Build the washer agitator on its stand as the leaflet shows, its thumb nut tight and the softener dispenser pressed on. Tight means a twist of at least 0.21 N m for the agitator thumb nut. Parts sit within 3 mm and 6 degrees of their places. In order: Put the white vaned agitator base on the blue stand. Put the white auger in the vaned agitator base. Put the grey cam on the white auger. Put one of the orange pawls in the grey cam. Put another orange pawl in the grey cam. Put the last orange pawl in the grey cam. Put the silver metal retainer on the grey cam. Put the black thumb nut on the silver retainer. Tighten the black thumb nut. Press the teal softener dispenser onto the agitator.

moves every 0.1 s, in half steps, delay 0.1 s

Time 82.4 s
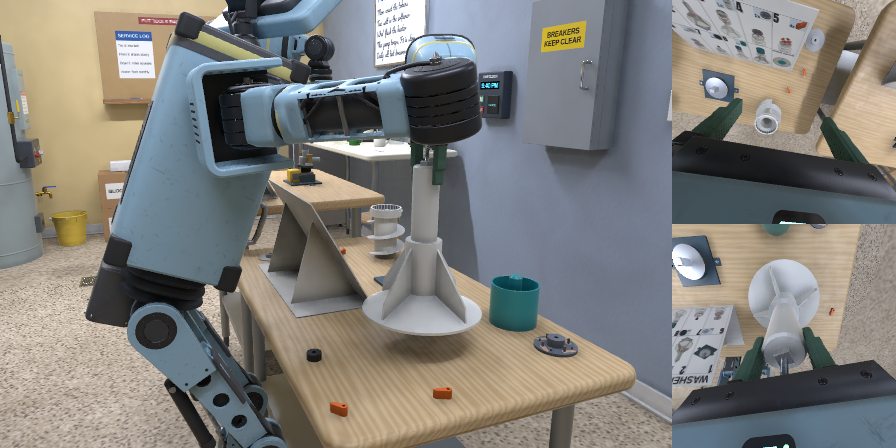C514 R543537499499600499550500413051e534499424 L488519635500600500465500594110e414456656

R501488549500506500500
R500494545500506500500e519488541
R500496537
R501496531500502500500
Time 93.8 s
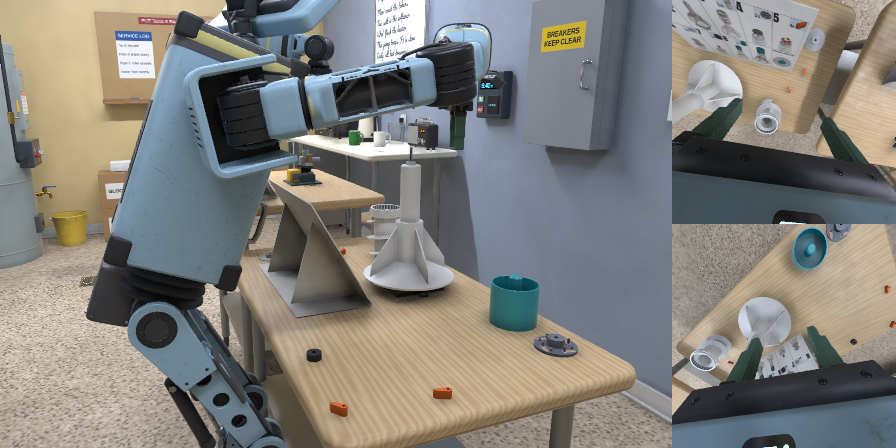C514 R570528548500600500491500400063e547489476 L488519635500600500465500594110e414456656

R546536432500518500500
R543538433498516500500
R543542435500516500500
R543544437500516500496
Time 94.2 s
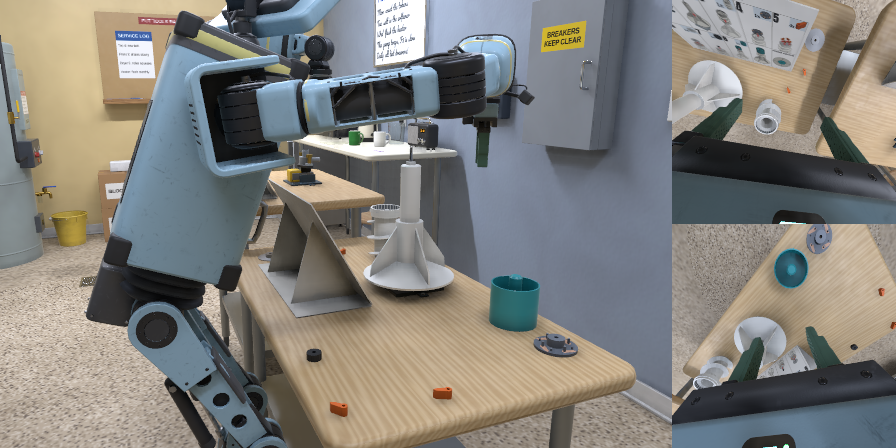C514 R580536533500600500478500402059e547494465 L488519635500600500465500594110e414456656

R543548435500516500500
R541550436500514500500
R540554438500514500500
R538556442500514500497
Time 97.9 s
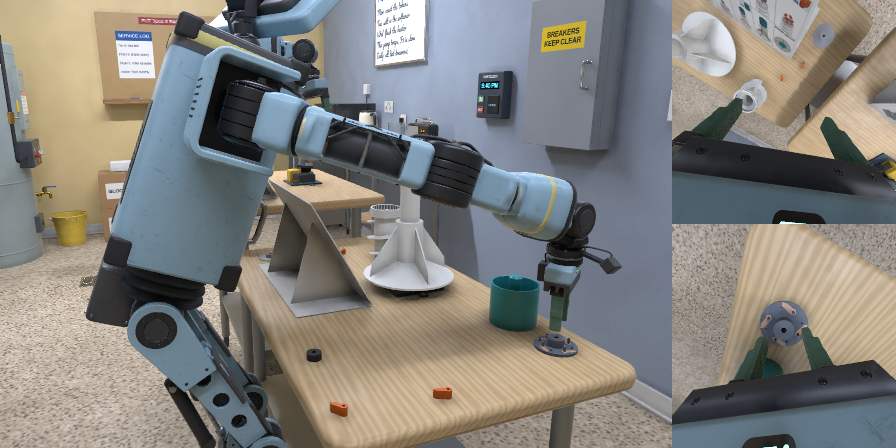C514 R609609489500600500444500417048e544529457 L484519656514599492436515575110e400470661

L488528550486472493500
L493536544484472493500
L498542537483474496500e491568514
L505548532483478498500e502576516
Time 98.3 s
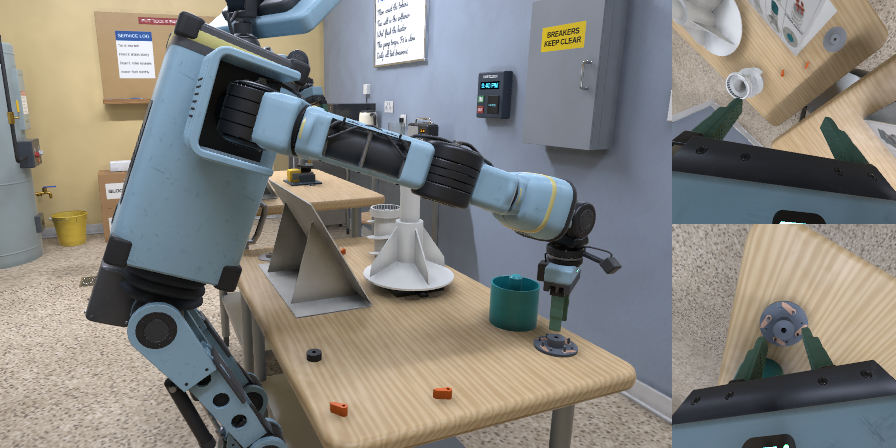C514 R609609489500600500444500417048e544529457 L482526666521596484423526558110e395484665

Re500498502 L515552523482480500500e514578517
L523552513482482500500e525574519
L533556503482486502500
L544558494484490503500e548568514
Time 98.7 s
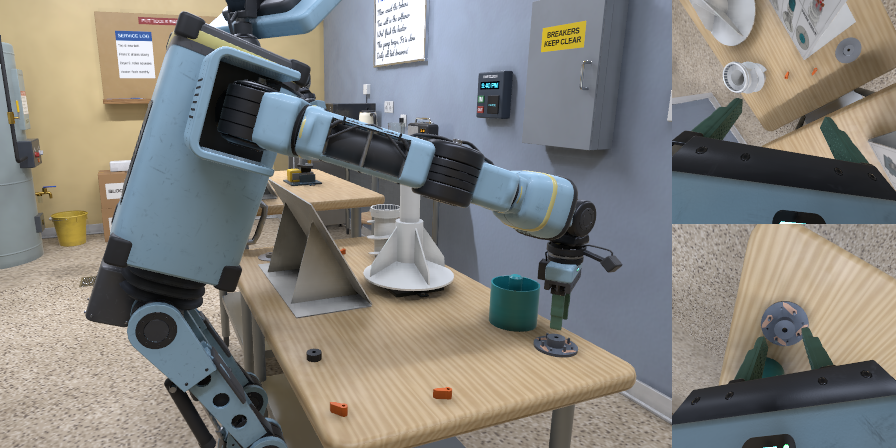C514 R609609489500600500444500417048e544528457 L485537670525593474416534542110e397500668

L550552487487492507500e556558510
L557544479489496506500e565548508
L563540472492498508500e573542506
L568534466496500509500e579532503
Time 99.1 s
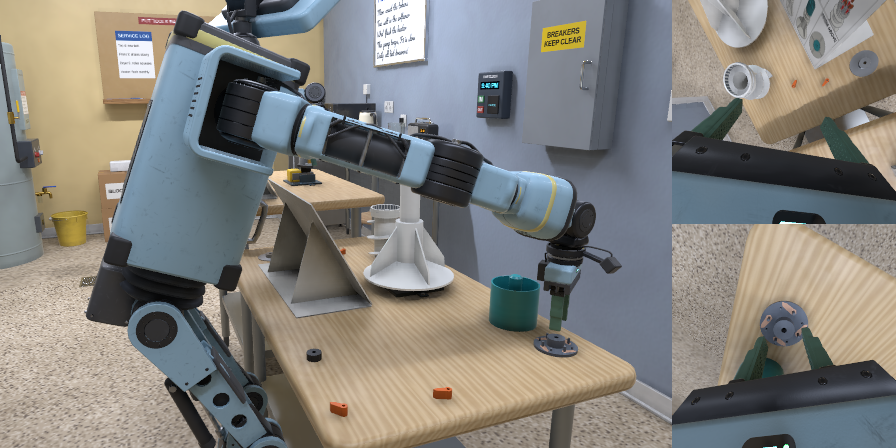C514 R609609489500600500444500417048e544528458 L497548667522591466412534534110e409513671

L570524464500502510500e582520500
L568516463505502511500e583508496
L566512463506504511500e581502494
L564504463510504510500e580492491
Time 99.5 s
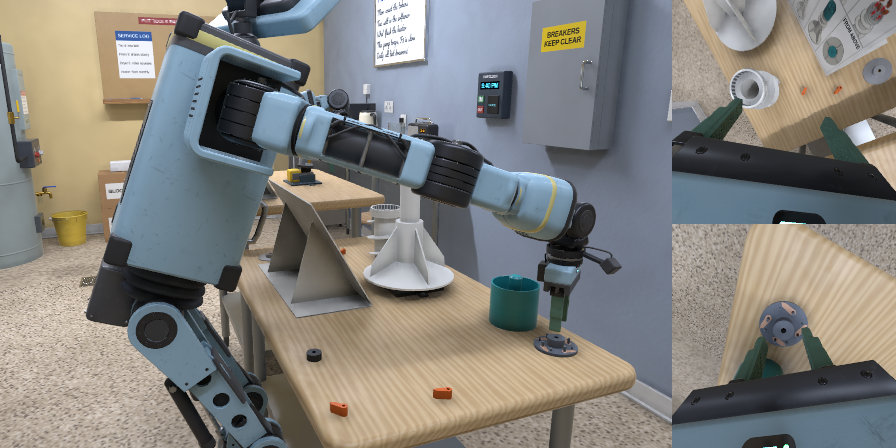C514 R609609489500600500444500417048e544529457 L512553659514593466410526535110e427518671

L560500464512504510500e577486489
L557488469516504507500e571476486
L549490473516502509500e566476483
L546482477518502506500e560470483
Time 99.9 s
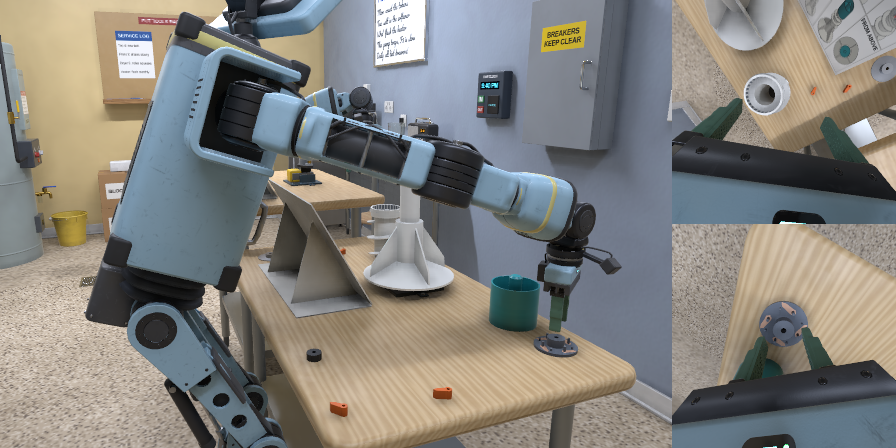C514 R609609489500600500444500417048e544529457 L524553652506597475410516540110e444515668

L543484480517502504500e553468482
L535484484517502504500
L530478487517500502500e539470483
L526482488517500502500
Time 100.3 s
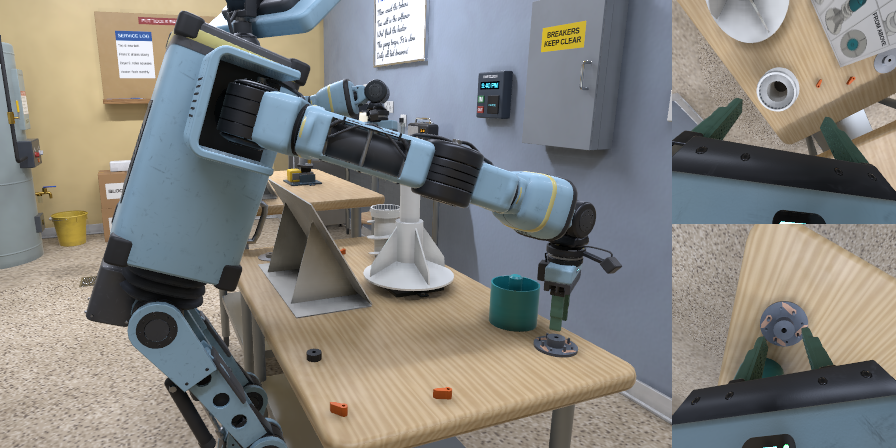C514 R609609489500600500444500417048e544528457 L533549648501599488410506543110e456509664

L523482493515500501500e528472488
L517486494511500502500
L512486497508500500500
L508490498506500501500
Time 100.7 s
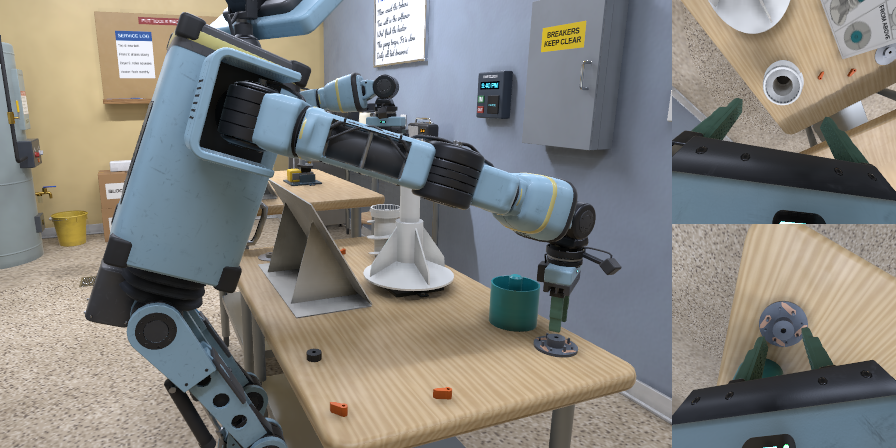C514 R609609489500600500444500417048e544529457 L537545646500600498410501543110e462504661

L504498499
hold
L500498500
hold
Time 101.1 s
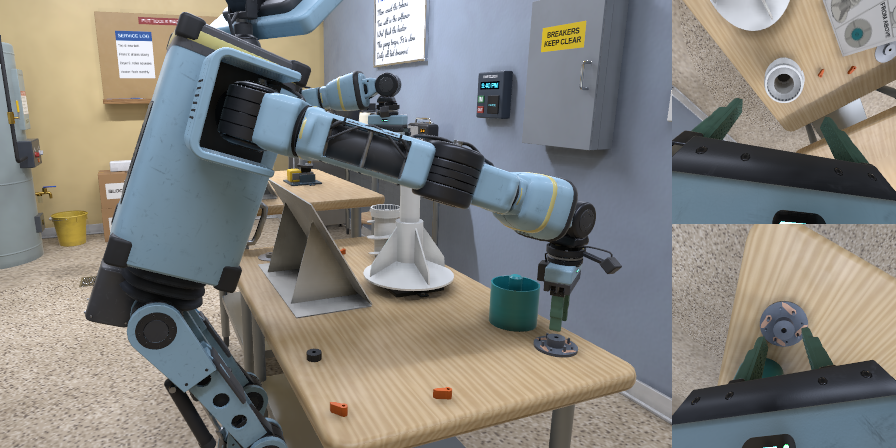C514 R609609489500600500444500417048e544529457 L538544646500600500410500543110e464503660

hold
L500506500
L500516500
L498528500
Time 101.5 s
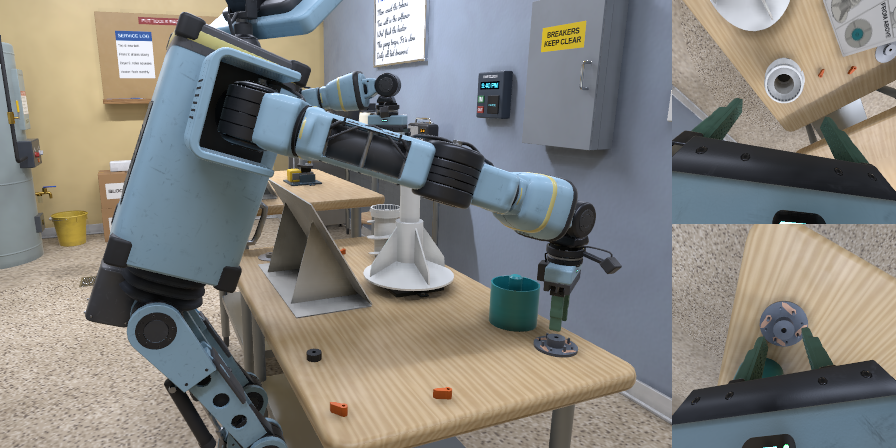C514 R609609489500600500444500417048e544529457 L538545646500600500410500543110e464503660

L498538498e495510503
L500552498
L502560498
L502568500
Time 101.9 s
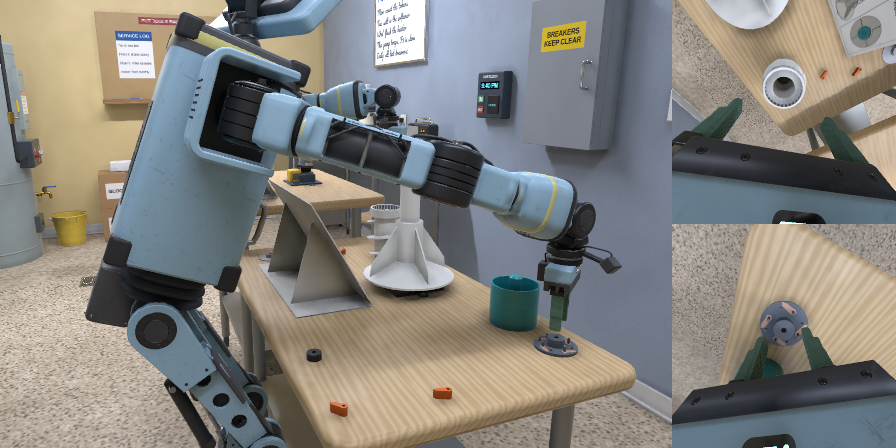C514 R609609489500600500444500417048e544529457 L538554646500600500410500543110e463506661

L500568502
L500562500
L500556500
L500550500
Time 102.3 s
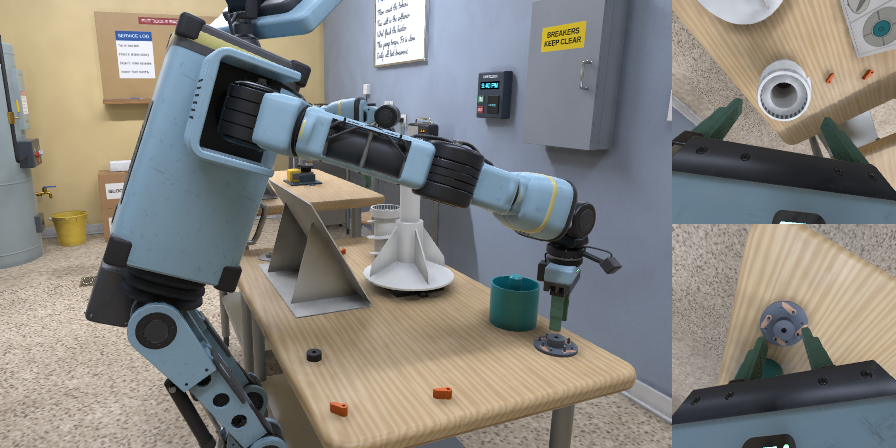C514 R609609489500600500444500417048e544529457 L538568646500600500410500543110e463512661

L500542500e500512498
L500534502
L500526502
L500520500
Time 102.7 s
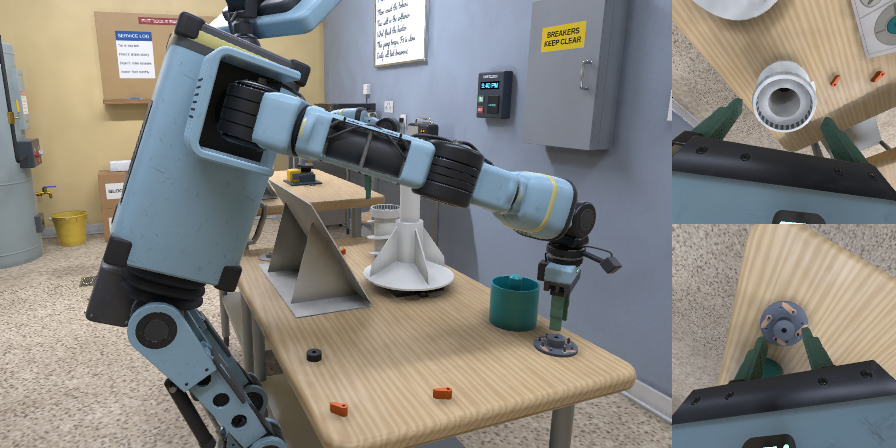C514 R609609489500600500444500417048e544528457 L538577646500600500410500543110e463516660

L500510500
L500504502
hold
L500500500
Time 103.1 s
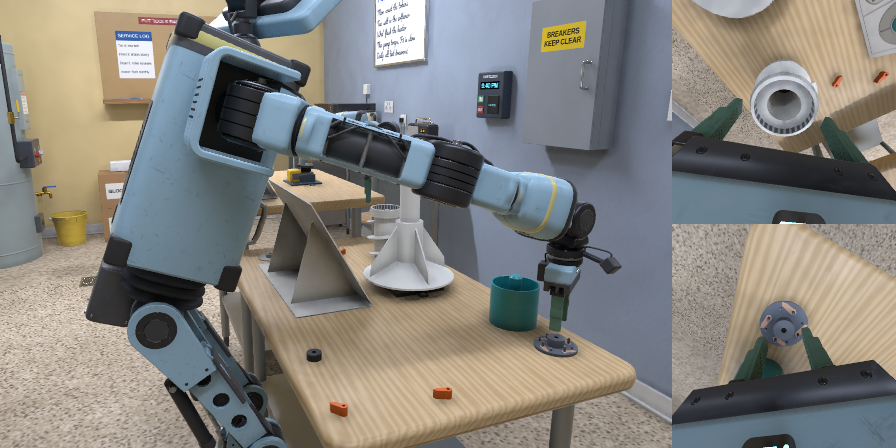C514 R609609489500600500444500417048e544529457 L538579646500600500410500543110e463517660

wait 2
L500502500
L498506498
L498512498
L500518500
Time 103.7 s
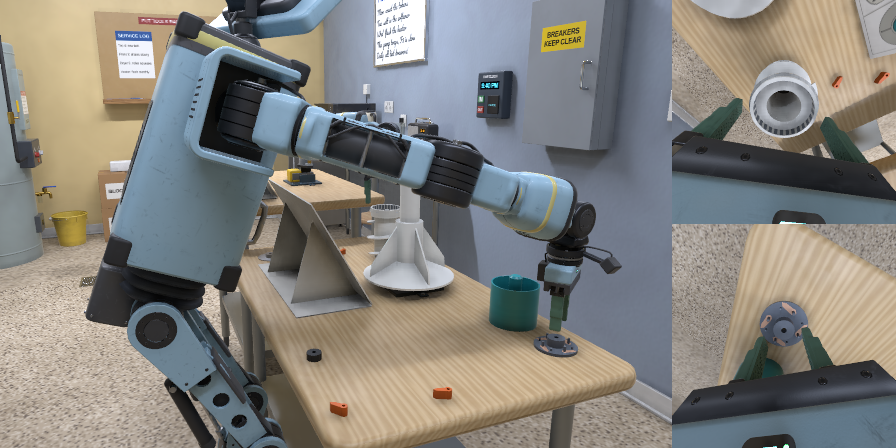C514 R609609489500600500444500417048e544529457 L538580646500600500410500543110e463517660

L500524500
L500528500
L500526500
L500520500
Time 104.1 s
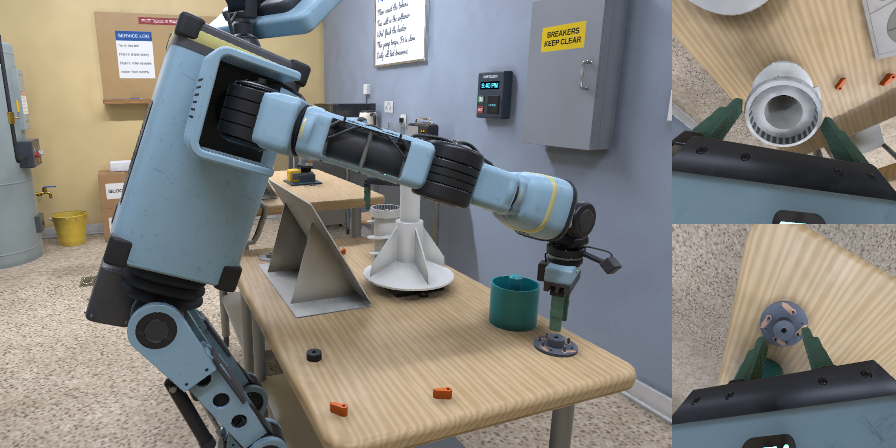C514 R609609489500600500444500417048e544529457 L538585646500600500410500543110e463520659

L500514498
L500508498
L500504500
hold
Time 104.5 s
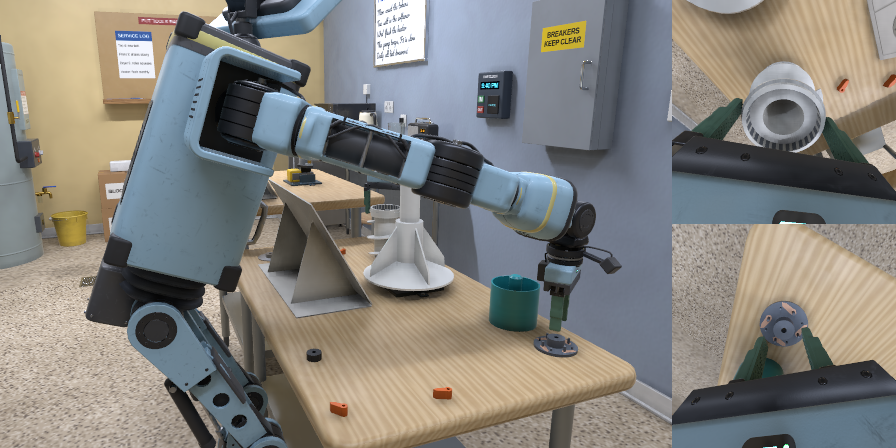C514 R609609489500600500444500417048e544529457 L538588646500600500410500543110e463521659

L500500500500500500460
L502500500500500500460
L500500500500500500460
L500500500500500500490
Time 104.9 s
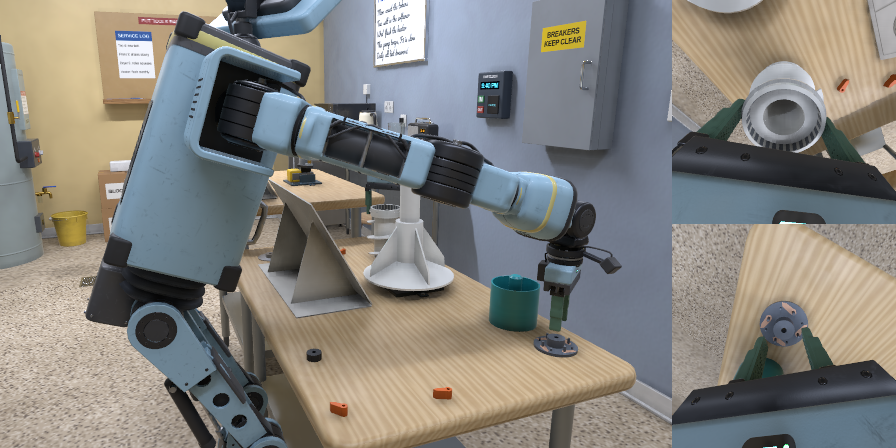C514 R609609489500600500444500417048e544529457 L538588646500600500410500543103e463521659

L500500500500500500490
L500500500500500500490
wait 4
L500494500
L500488500
L502476500
L502466500
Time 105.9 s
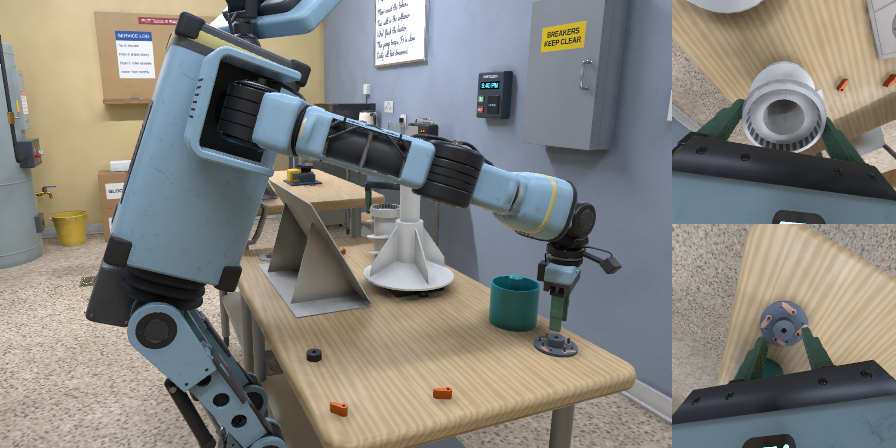C514 R609609489500600500444500417048e544529457 L538587646499600500410500543103e463521659

L502452500e497474505
L500444498
L499436496500504498500
L499436494500508500500
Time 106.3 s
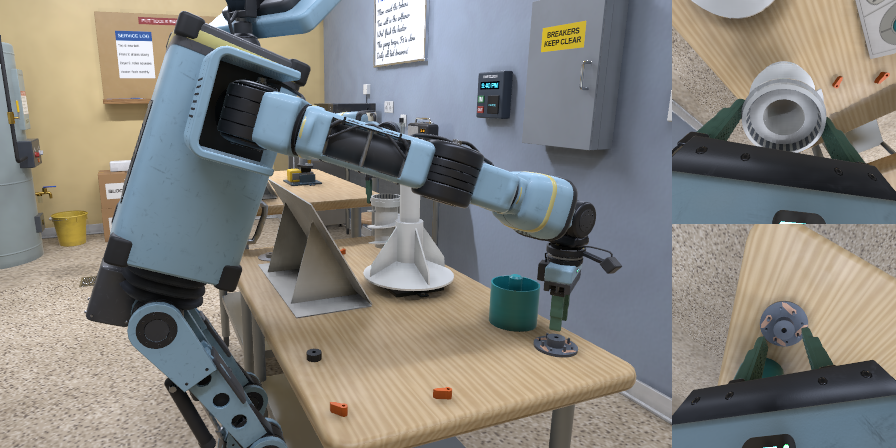C514 R610609489500600500444500417048e544528457 L538578646500600500410500543103e463516660

L500432492500514500500
L503432487500520500500
L503432487500522500500
L501432485500524500500e508466498
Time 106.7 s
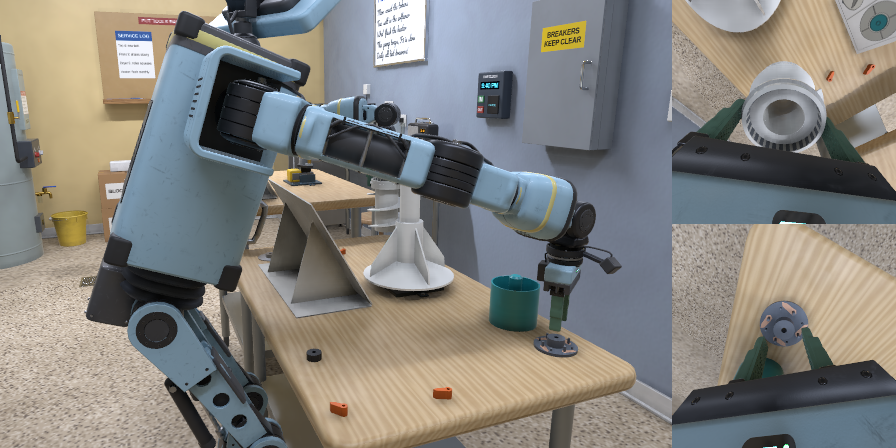C514 R609609489500600500444500417048e544528457 L538564644500600500415500552103e463511661

L501432485500522500500
L501434485500522500500
L503438485500520500500
L503446485500518500500
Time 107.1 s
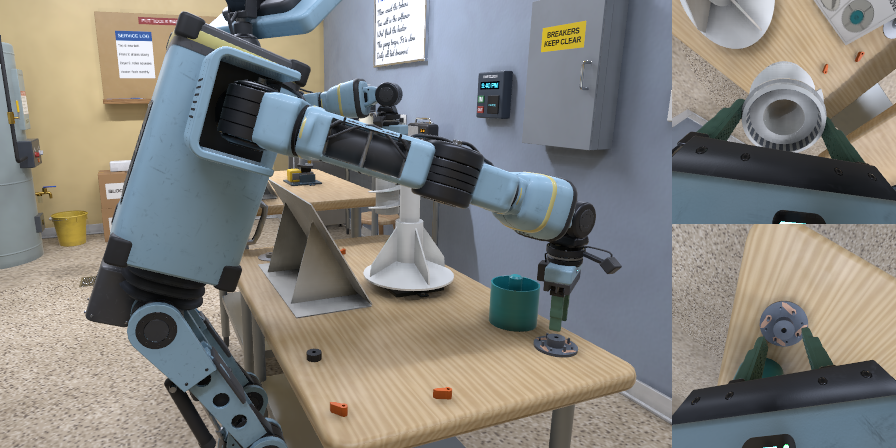C514 R609609489500600500444500417048e544529457 L538549641500600500425500566103e465505660

L501456487500516500500
L502464491500512500500
L501476496500508500500
L501482496
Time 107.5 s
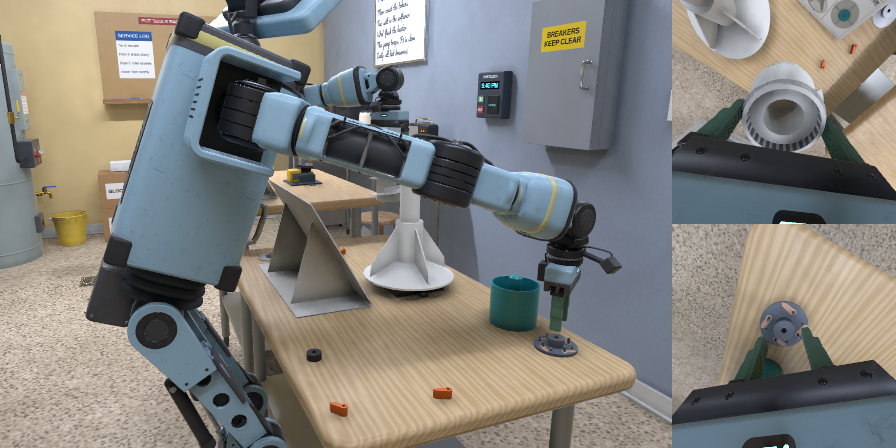C514 R609609489500600500444500417048e544529457 L539540638500600500433500574103e466501659

L502490498500502498500
hold
L500500500500500500500
hold
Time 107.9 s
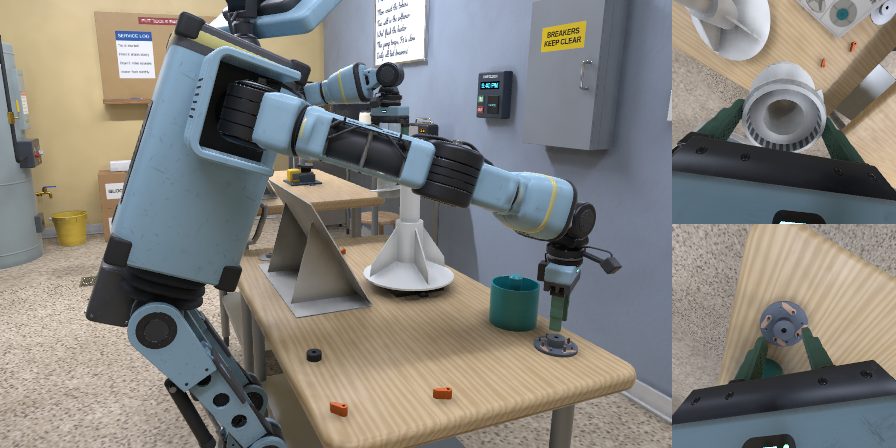C514 R609609489500600500444500417048e544529457 L539538638500600500435500576103e467500658

hold
hold
L500492498500502500500
L500486498500504500500
L501478494500506500500
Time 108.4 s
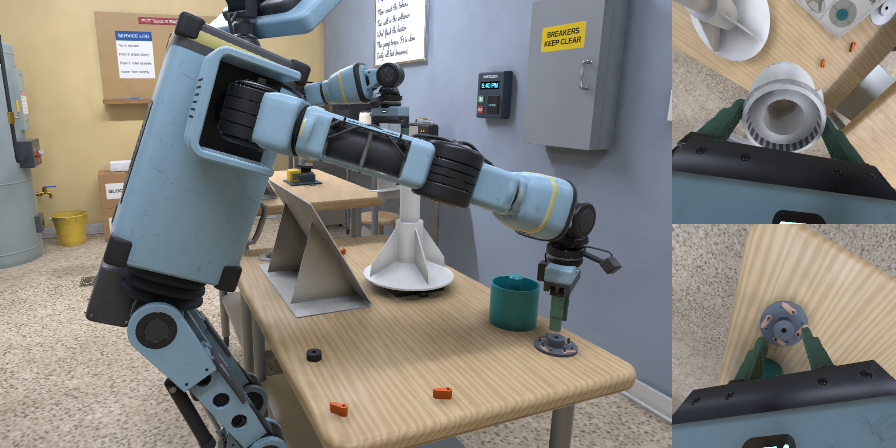C514 R609609489500600500444500417048e544529457 L539538638500600500435500576103e467500658

L502472489500508500500e505480495
L503460485500510500500
L502450483500514500500e508464490
L504440481500516500500e509454486
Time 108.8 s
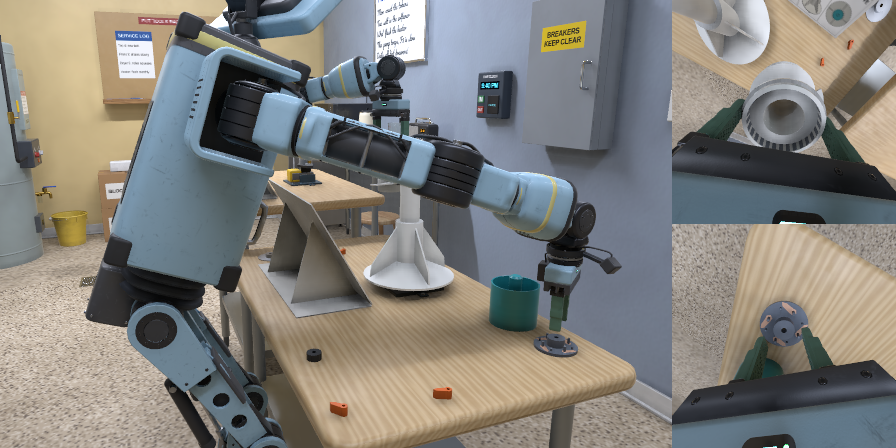C514 R609609489500600500444500417048e544529457 L540532636500600500440500580103e468496657

L505432476500518500500e510446479
Re497496505 L505426474502520500500e507438478
L503428475502520498500e505436478
L501438475500518500500e505448476
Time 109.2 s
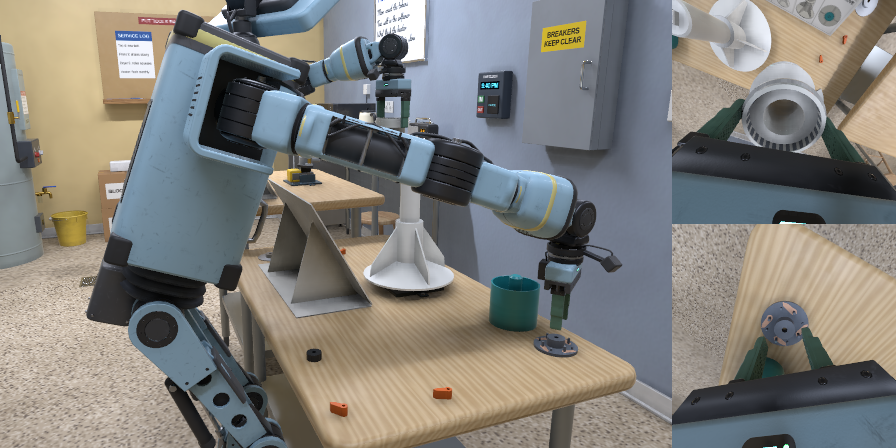C514 R610608489500600500444500417048e544528458 L541517631500600500451500587103e470484653

L502426473500518498500e502438471
L502434471500520500500e503438467
L505440466500520500500
L507440456500522500500e512456461
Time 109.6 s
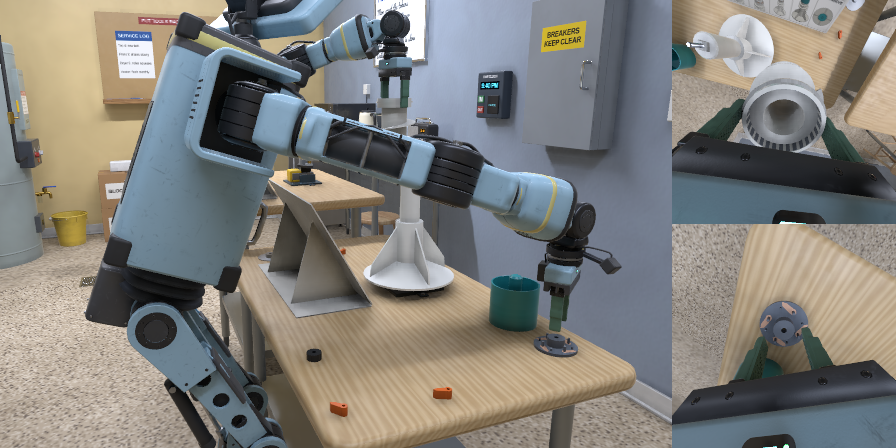C514 R609610489500600500444500417048e544529457 L541504625500600500464500593103e471472647

L507454447500526500500e513458458
L508460445502528500500
L508468443500532500500
L509480437500534500500e521486465
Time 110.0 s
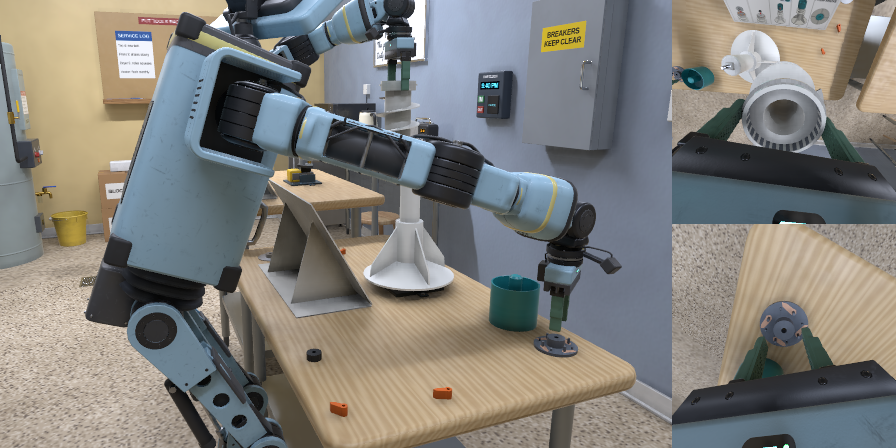C514 R609609489500600500444500417048e544529457 L542493615500600500483500598103e474464638

L512490432500534500500
L511494430500534500500
L509500430500534500500
L510500432500532498500e521494465
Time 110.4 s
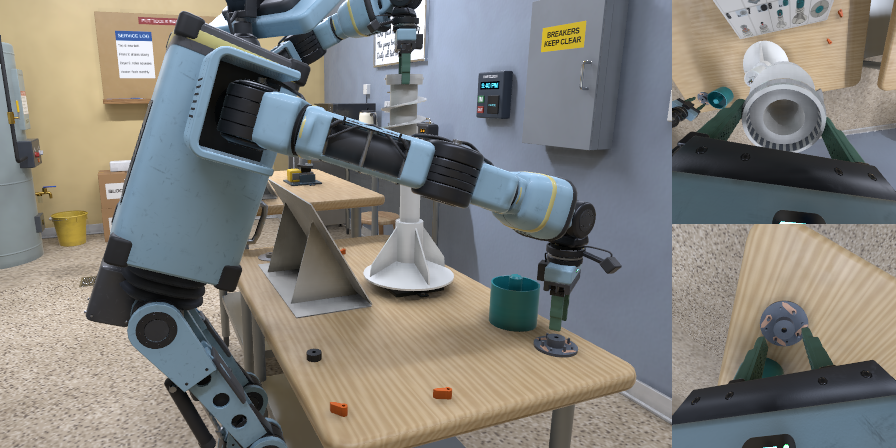C514 R609609489500600500444500417048e544529457 L545490600500600500509500600103e479462631

L510500432500532500500
L509500437500530500500
L506504443500526500500
L505516460500518500500
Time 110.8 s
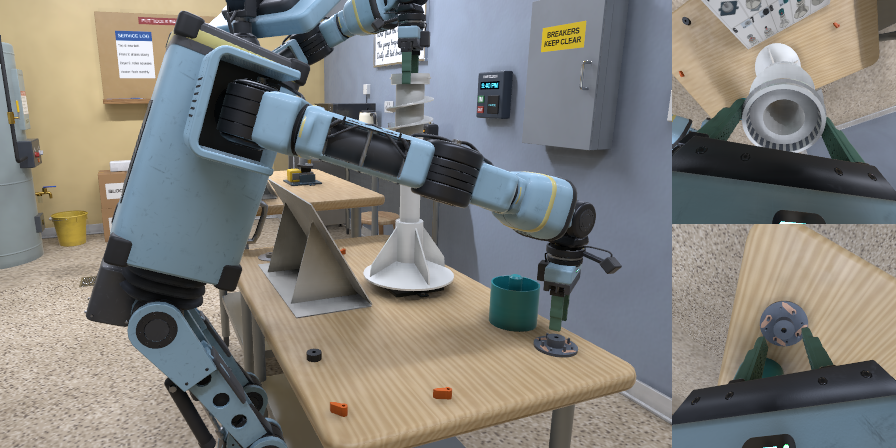C514 R609609489500600500444500417048e544528458 L547491586500600500532500595103e484462622

L503528477500510500500
L500536490
L500534498e499510513
L498532502
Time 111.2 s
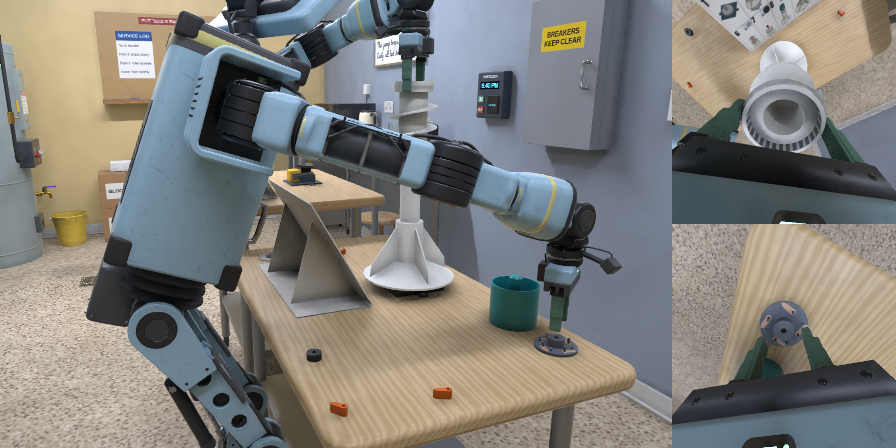C514 R609609489500600500444500417048e544528458 L547496579500600500541500591103e487465621

L498528500
L498522500500502500500
L500516500
L500510500
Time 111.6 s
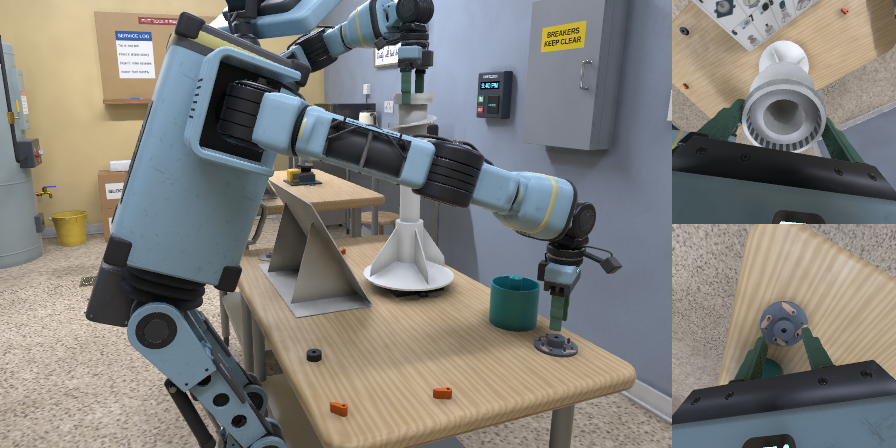C514 R609609489500600500444500417048e544529457 L547503580500600500541500591103e487467624

L500506500
hold
L498500500
hold
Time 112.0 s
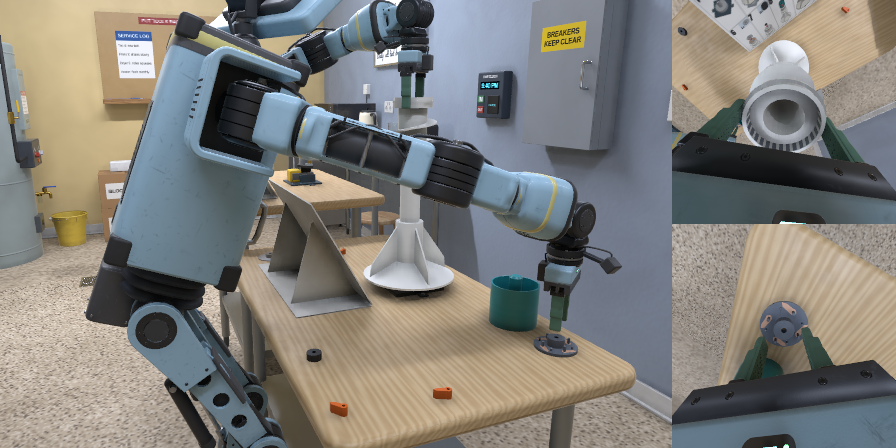C514 R609609489500600500444500417048e544529457 L547505580500600500541500591103e487468624

L500498500
hold
hold
L500500500
L498502500
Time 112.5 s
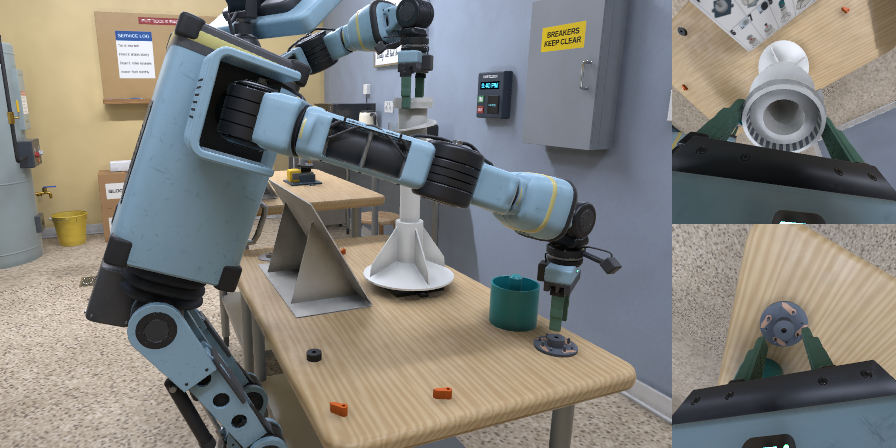C514 R609609489500600500444500417048e544529457 L547505580500600500541500591103e487468624

L498506500
L500506500
L500508500
L500508500
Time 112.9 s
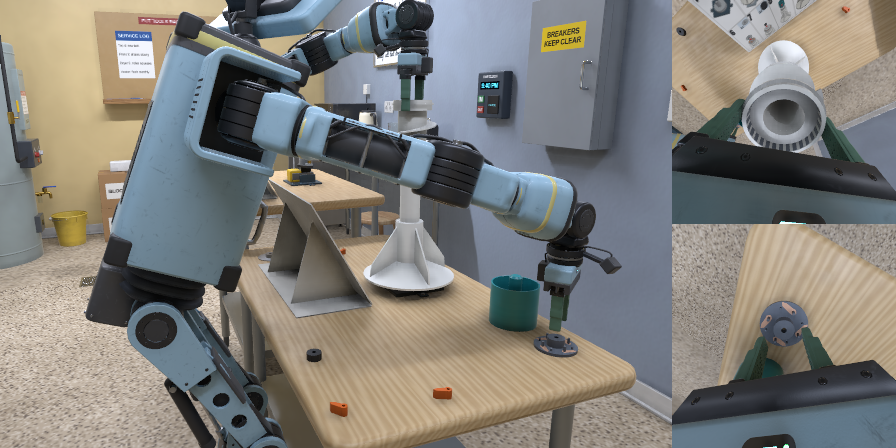C514 R609609489500600500444500417048e544529457 L547506580500600500542500591103e487469625

L500508500
L500506498
L500506498
L500504500
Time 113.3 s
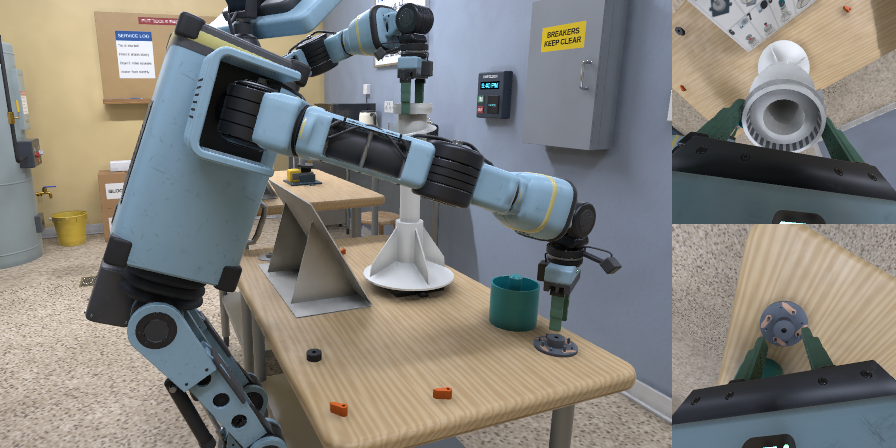C514 R609609489500600500444500417048e544529457 L547508580500600500541500591103e487470625

L498502500
hold
hold
hold
L502500502
